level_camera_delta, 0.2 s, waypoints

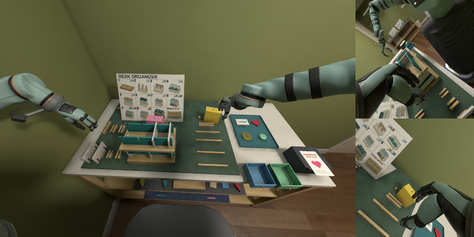R 211 398 403, -9 100 0, 4 0 100, 50, tips 13 8 105, 18 70 106, 3 70 106. L -363 374 296, 1 100 1, -100 1 6, 25, tips 12 -20 105, 18 -58 105, 4 -58 105. Base. Camera 1418, 0 73 68, 100 0 0

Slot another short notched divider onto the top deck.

Rt500500500i500500500m500500500 L468528500499499500501t500500500i500500500 B500500500
